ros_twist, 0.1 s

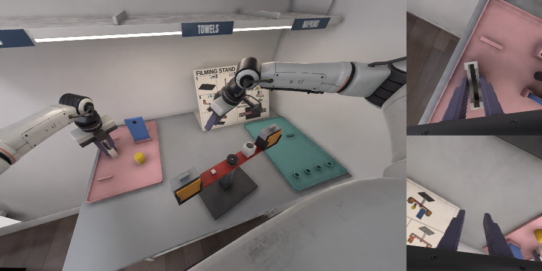R 522 -249 991, 38 17 -91, -38 92 1, 38. L 668 185 885, 18 10 -98, 47 -88 0, 24. Base. Head -25 45. Camera 144 -34 1362, 64 -30 -71, -42 -91 0

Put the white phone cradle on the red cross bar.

right_twist: {linear: {x: 0.000, y: 0.000, z: 0.000}, angular: {x: 0.00, y: 0.00, z: 0.00}}
right_gripper: {position: 0.038}
left_twist: {linear: {x: 0.000, y: 0.000, z: 0.000}, angular: {x: 0.00, y: 0.00, z: 0.00}}
left_gripper: {position: 0.018}
cmd_vel: {linear: {x: 0.000, y: 0.000}, angular: {z: 0.00}}
head: {pan: 0.00, tilt: 0.00}
